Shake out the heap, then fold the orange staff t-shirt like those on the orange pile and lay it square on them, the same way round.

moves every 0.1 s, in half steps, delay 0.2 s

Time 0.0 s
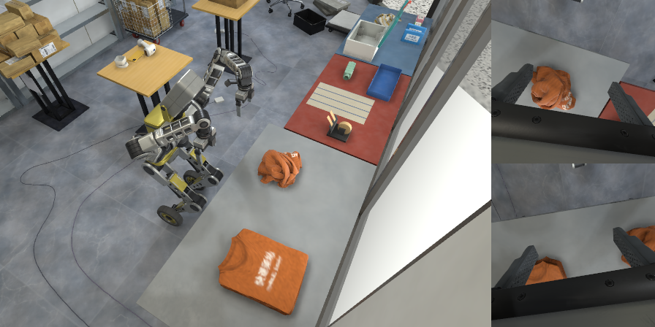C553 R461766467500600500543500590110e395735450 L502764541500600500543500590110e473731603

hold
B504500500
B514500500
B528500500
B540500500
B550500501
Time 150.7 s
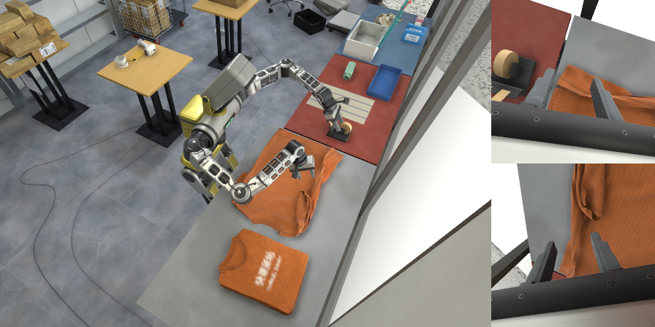C553 R576792453537593500408537509050e501771416 L630791534554582480459505409054e558750604

R500542500e500544500 L500544500e500542500
R500542500e500544500 L500542500e500542500
R500542500e500542500 L500540500e500544500
R500542500e500542500 L500540500e500542500
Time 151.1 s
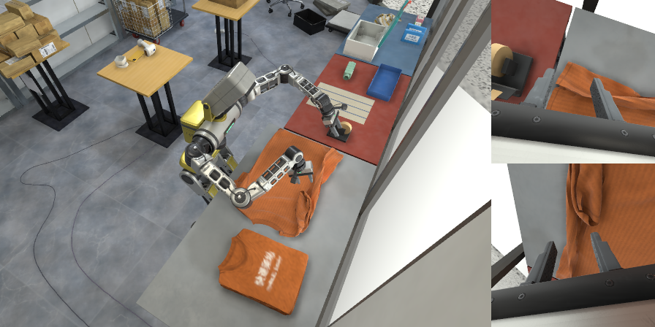C553 R576802453537593500408537510050e501781416 L630801534554582480459505409054e558760604

R500540500e500540500 L501540502e500540500
R500536500e500538500 L500536500e500538500
R500526500e503532501 L500528500e500536500
R500514500e503520501 L500516500e500522500
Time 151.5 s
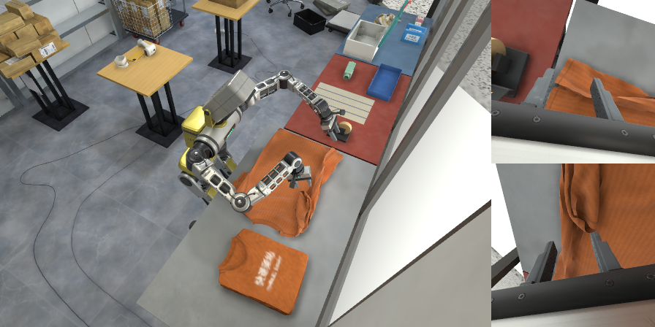C553 R576811453537593500408537509050e501790416 L630810534554582480459505409054e558769604

hold
hold
hold
hold
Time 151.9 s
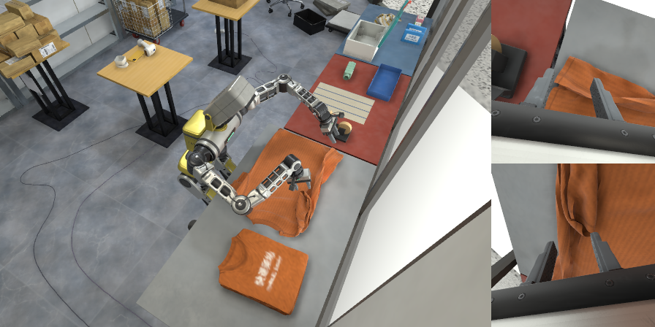C553 R576813453537593500408537509050e501792416 L630813534554582480459505409054e558772604

hold
R500502500 L500502500503506501500
R500504500501500502497 L500504500505512502500
R500506500502500504500 L502508499505516502500
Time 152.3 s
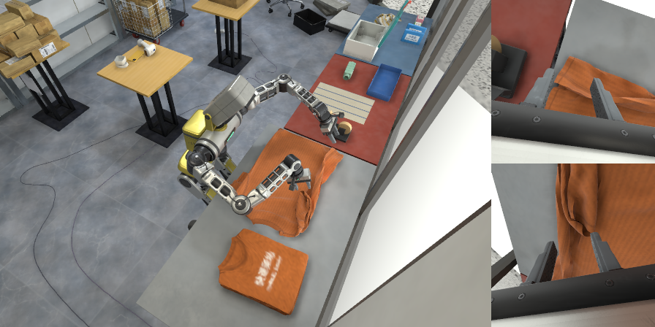C553 R576814453537593500408537509050e501792416 L630813534554582480458505409054e558772604

R499508503503502505500 L502510499508522503500
R499510503503502505500 L502512499511526504500
R501510502503500505500 L500512500511528504500
R501510502503500505500 L500514500511530504500
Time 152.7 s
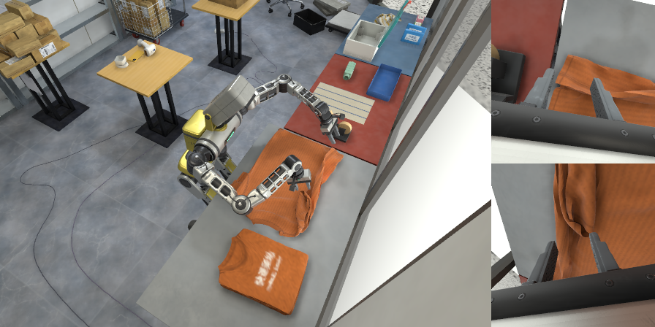C553 R576815454535594501407534511047e502793417 L631814534549584477445509417054e559773603

R499510503503502505497 L503514501513530503500
R499510503501502506500 L503512501513530504500
R501510502501500506500 L502512499512530505500
R501508502503500505500 L501514502511528504500
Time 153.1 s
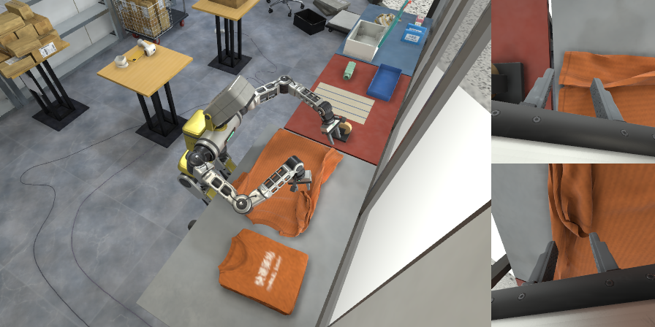C553 R576817454531595502405530512044e503793418 L631817534541588475427515433054e560773601

R498510501503502505500 L501514502513528503500
R499510503503502505500 L502512499513530503500
R501510502503502505496 L503512501512530505500
R501510502503500505500 L501512502512530505500
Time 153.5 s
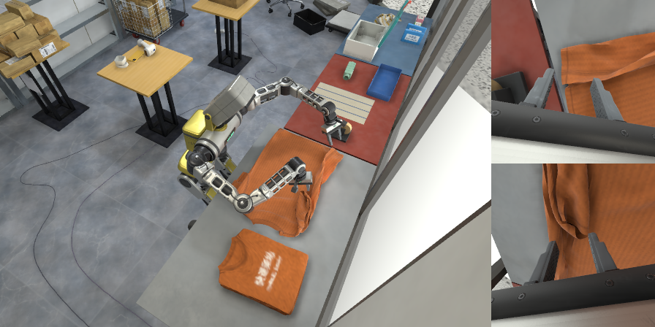C553 R576819454527596504404526513044e503794419 L631820534533591475414518452054e562774598

R499510503503500505495 L501512502513530503500
R499508503503502505500 L501512502513530503500
R501508502503502505500 L502514504511528504500
R501510502503500505500 L501514502511528504500
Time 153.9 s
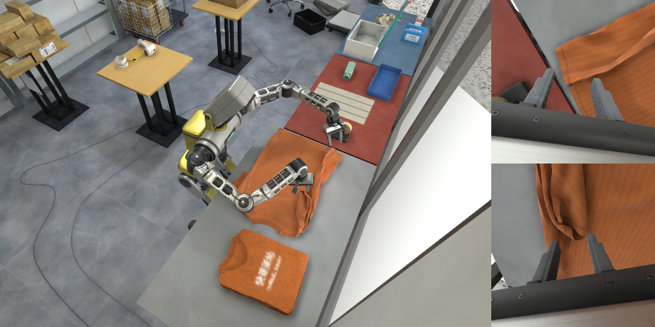C553 R576821455522597506403521515039e504794420 L632823535524594477405518476054e564775594

R499510503501500506500 L501512502513530504500
R498508501501502506497 L501512502513530504500
R500508500503502505500 L502512504511530504497
R501508502503502505500 L502512504511530504497
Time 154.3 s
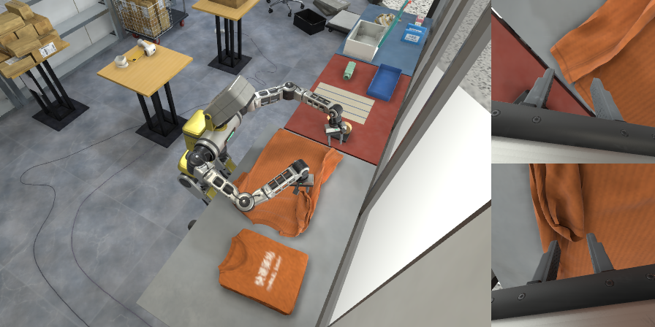C553 R576823455518598507403517515036e505794422 L632826535516597481401516500054e566775588

R501508502503502505500 L504512503513528503500
R501508502503500505500 L504512503513528503500
R499510503503500505497 L502512504513530504500
R499510503503502505500 L502512504513530504500
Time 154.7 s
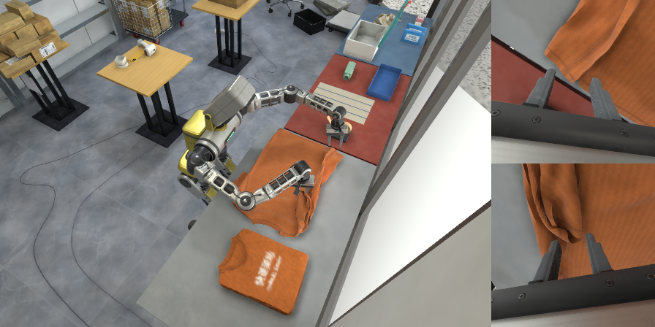C553 R576825456514599509402512517036e506795423 L633828536510599487404513523051e567776582

R501510502503502505500 L504512503511528504500
R501508502 L504510503510524502500
R500506500502500504500 L502508504508522503500
R500504500 L501506502506516504500
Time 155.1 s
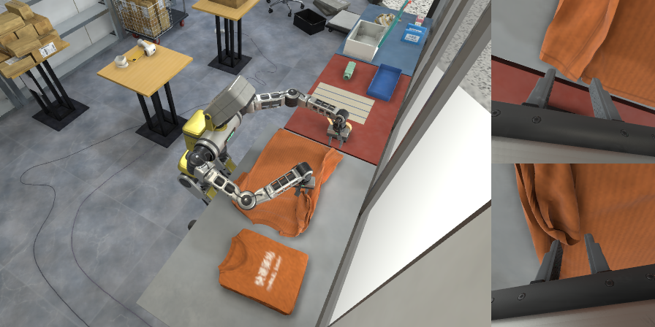C553 R576827456510599511402508518033e507795424 L633831537505600494411507545051e568777576

R501502502501500502500 L501506502505510502500
L501502502503506501500
L500500500
hold
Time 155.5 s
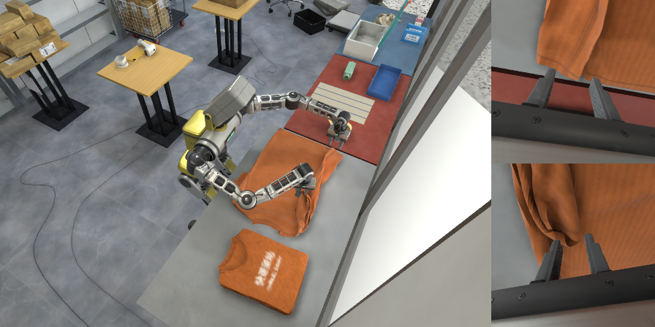C553 R576828456508599512402506518033e507795425 L633832537503600499416503555051e569777573

hold
R500506500 L500504500
R500512500 L500510500
R499518498 L502516499
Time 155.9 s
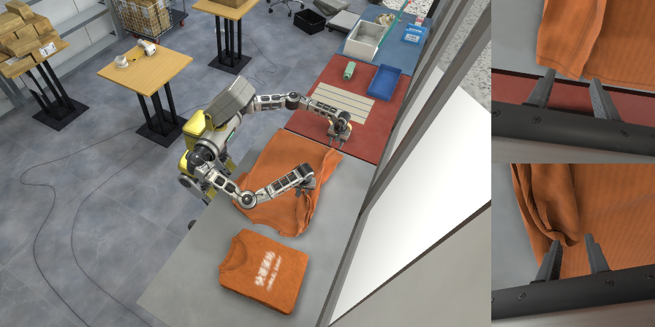C553 R576828456508599512402506518033e507795425 L633833537503600498417503555051e569778573

R499522498 L503518501
R497526499 L502522499
R498528501 L500526500
R500528500 L500526500
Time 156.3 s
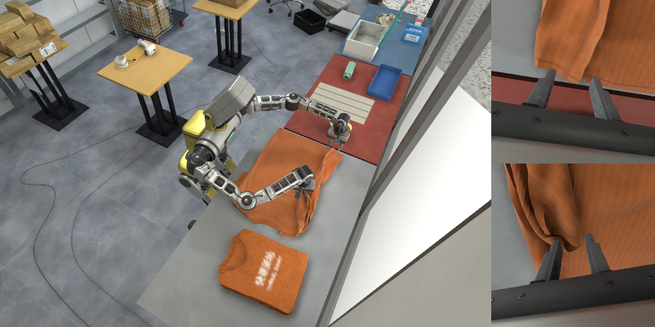C553 R576833456508599512402506518033e506798424 L634837537503600498417503555051e569780572

R499528498500500500503 L501524502
R499524498 L503522501
R500520500 L502518499
R500516500 L500512500
